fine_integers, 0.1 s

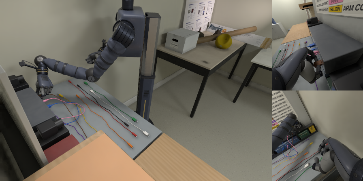R 319 -84 161, 0 87 -50, 100 1 0, 13, tips 17 27 107, 17 67 108, 6 43 74, -10 40 66, -21 39 59. L 552 343 155, 27 37 -89, 70 -71 -9, 6, tips 19 -32 107, 18 -60 109, 7 -45 62, -10 -43 56, -22 -42 51. Base. Camera 58 1108 786, -7 -80 -59, -100 4 6
31907,-8394,16082,-15793,-15890,-9117,1337,1681,2691,10667,1729,6732,10800,643,4325,7404,-977,4023,6578,-2096,3868,5926,55178,34343,15528,-26286,-10403,-5803,570,1864,-3181,10684,1786,-5991,10897,659,-4512,6238,-1032,-4303,5616,-2228,-4155,5128,0,0,0

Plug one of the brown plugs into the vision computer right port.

31885,-8410,16098,-15792,-15891,-9122,1336,1683,2685,10669,1766,6781,10813,643,4377,7353,-981,4014,6577,-2072,3871,5928,55104,34277,15526,-26276,-10432,-5795,0,1964,-4581,9984,2086,-4491,9897,657,-4514,6229,-1042,-4322,5597,-2167,-4177,5187,-14,2,-1
